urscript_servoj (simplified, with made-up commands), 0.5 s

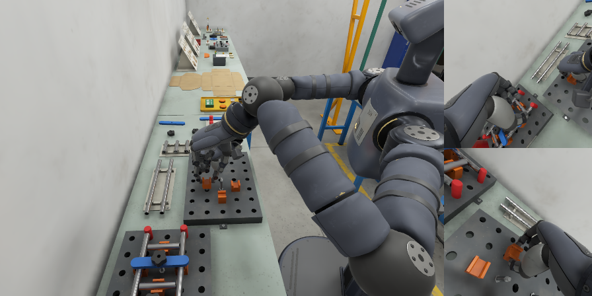R joints 84 -9 -93 68 53 -67 64, 575 192 938, 0 0 -100, 94 35 0, 14, tips 15 27 124, 15 67 125, 7 45 63, -10 42 56, -22 41 51. L joints 86 73 -58 114 77 -87 38, 503 345 1135, 0 0 -100, -100 0 0, 17, tips 15 -25 125, 15 -69 125, 7 -43 75, -10 -40 66, -22 -39 60. Torso joints 689. Base. Camera 345 775 1504, 24 -79 -57, -95 -30 1
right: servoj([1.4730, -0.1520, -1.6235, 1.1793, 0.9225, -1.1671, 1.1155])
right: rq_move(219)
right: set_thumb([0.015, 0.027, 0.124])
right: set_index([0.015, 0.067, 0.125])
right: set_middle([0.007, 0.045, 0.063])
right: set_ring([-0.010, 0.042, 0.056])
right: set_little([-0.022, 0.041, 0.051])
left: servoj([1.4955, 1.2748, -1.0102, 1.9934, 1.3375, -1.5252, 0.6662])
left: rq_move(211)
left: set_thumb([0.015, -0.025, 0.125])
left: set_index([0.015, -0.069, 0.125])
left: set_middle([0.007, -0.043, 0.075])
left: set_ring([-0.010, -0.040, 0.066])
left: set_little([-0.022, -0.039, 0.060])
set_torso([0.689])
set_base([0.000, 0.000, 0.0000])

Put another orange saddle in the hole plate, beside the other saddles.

right: servoj([1.4652, -0.1515, -1.6280, 1.1805, 0.9137, -1.1620, 1.1210])
right: rq_move(255)
right: set_thumb([0.016, 0.041, 0.120])
right: set_index([0.017, 0.053, 0.122])
right: set_middle([0.007, 0.044, 0.063])
right: set_ring([-0.010, 0.042, 0.057])
right: set_little([-0.021, 0.041, 0.052])
left: rq_move(212)
left: set_thumb([0.015, -0.024, 0.125])
left: set_index([0.015, -0.069, 0.126])
left: set_ring([-0.010, -0.040, 0.067])
left: set_little([-0.021, -0.039, 0.060])
set_base([0.000, 0.000, 0.0001])
